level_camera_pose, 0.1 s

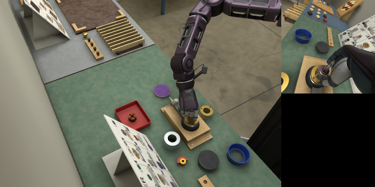R 199 752 512, 20 98 3, 8 1 -100, 25, tips 13 13 104, 12 65 105, 5 37 61, -8 35 53, -18 33 49. Base. Camera 861, 0 78 63, 100 0 0
R550688378520598503508501400025t500500500i500500500m500500500r500500500l500500500 B500500500

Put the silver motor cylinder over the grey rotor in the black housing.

R550679378t500501500r500500502l500500501
